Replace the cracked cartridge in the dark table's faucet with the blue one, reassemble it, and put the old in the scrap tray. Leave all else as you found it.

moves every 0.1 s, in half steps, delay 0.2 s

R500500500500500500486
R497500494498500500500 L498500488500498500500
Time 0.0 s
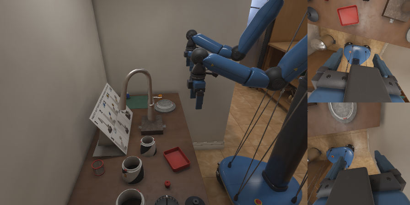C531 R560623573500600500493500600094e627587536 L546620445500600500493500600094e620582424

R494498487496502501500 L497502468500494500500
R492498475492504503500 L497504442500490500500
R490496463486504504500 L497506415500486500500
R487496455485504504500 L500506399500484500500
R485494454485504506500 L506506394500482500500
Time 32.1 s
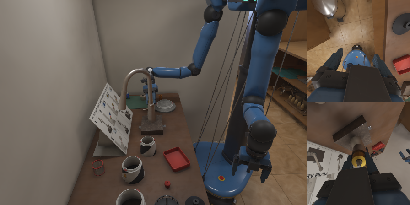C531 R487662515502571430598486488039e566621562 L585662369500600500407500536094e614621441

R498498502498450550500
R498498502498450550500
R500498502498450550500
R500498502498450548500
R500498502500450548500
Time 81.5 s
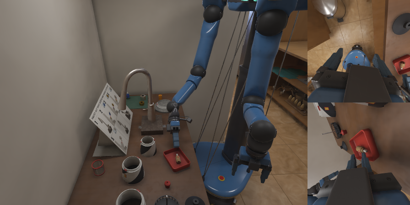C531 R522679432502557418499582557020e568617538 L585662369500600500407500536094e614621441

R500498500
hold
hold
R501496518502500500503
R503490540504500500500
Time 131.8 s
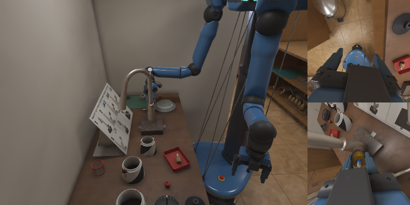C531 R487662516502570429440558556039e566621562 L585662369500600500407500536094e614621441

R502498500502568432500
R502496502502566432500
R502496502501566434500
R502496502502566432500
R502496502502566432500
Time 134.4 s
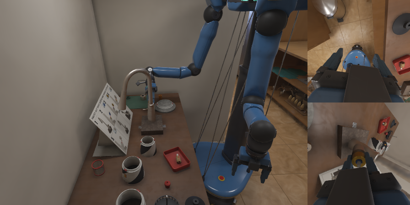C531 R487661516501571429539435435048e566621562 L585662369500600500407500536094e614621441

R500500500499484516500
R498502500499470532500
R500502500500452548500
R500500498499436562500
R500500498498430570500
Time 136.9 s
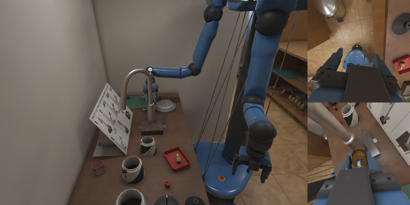C531 R488662516502571429401512510048e566621562 L585662369500600500407500536094e614621441

R500500498498430570500
R500500500498428570500
R500500502498428570500
R500500502498430572500
R500500500498432568500
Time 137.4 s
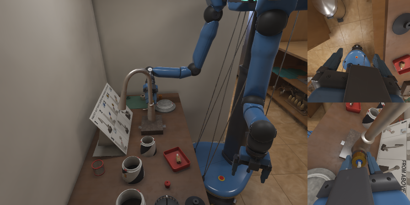C531 R487662516502571429431450448048e566621562 L585662369500600500407500536094e614621441

R500498500500446554500
R500498500499462540500
R500500500500478522500
hold
hold
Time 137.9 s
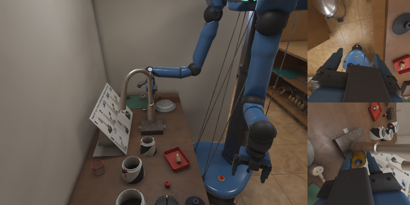C531 R487662516502571430487430429048e566621562 L585662369500600500407500536094e614621441

hold
hold
R500500500498500500496
hold
R500500502
hold
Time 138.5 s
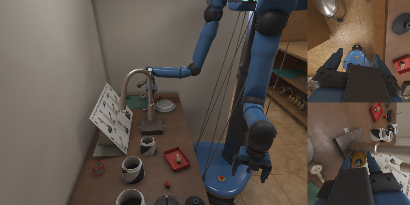C531 R487662516502571429487430430048e566621562 L585662369500600500407500536094e614621441

R502498500500500500460
R502498500502500500460
R502498500500500500490
R502500500500500500490
R502500500500500500490
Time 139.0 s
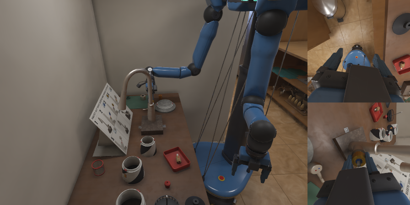C531 R487662516502571429487430430039e566621562 L585662369500600500407500536094e614621441

hold
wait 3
R502500500501508492500
R500500500501518482500
R502500500500530470500
R502498500501542460500
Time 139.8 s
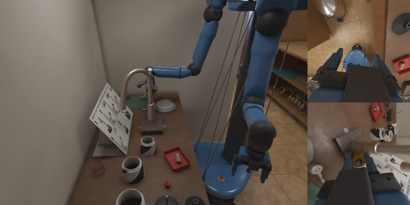C531 R487662516502571429481431430039e566621562 L585662369500600500407500536094e614621441

R502500498502554448500
R504500498501562438500
R502500500501566434500
R502500498502566432500
R502500500502566432500
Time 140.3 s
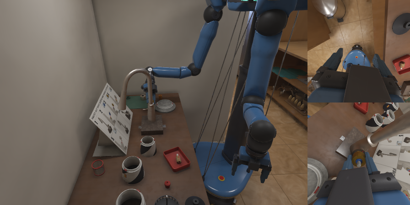C531 R487662516501571429425454453039e566621562 L585662369500600500407500536094e614621441

R502500500501566434500
R502502500502566432500
R502502500501566434500
R500500500501566434500
R500500500502566432500
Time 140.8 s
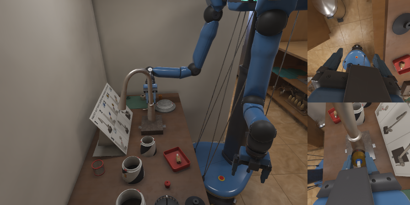C531 R487662516501571429402514512039e566621562 L585662369500600500407500536094e614621441

R500500500502566432500
R500500500501566434500
R502500500501566434500
R502500500502566432500
R502500500501566434500
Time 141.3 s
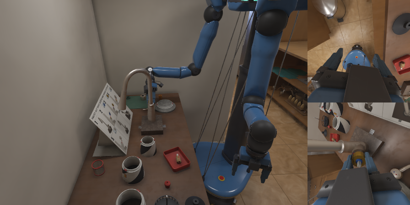C531 R487662516501571429454563562039e566621562 L585662369500600500407500536094e614621441

R502500500501566434500
R502500500501566434500
R502500500501566434500
R502502500502566432500
R502502500502566432500
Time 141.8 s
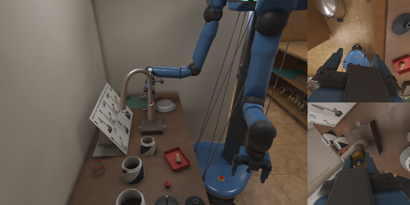C531 R487662516501571429540564565039e566621562 L585662369500600500407500536094e614621441

R502502500501566434500
R502502500501566434500
R502502500502568432500
R502502500502568432500
R502502500501566434500
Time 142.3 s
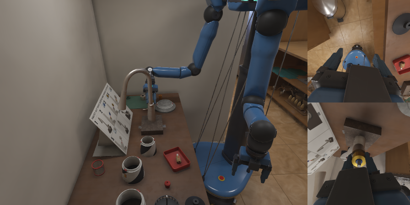C531 R487662515501571429597517519039e566621562 L585662369500600500407500536094e614621441

R502502500501564436500
R502502500501560438500
R502502500501556444500
R502502500502548452500
R504502500501542458500
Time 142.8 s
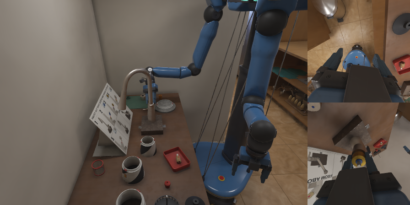C531 R487662515501571429582459460039e566621562 L585662369500600500407500536094e614621441

R504502500501534466500
R504502500500528472500
R504502500502520478500
R502502498501514484500
R502502498501508492500
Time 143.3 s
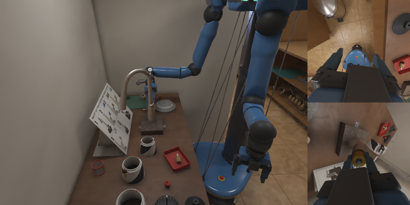C531 R487662515501571429546437438039e566621562 L585662369500600500407500536094e614621441

hold
hold
R504502500500500500514
R504502500500500500509
hold
hold
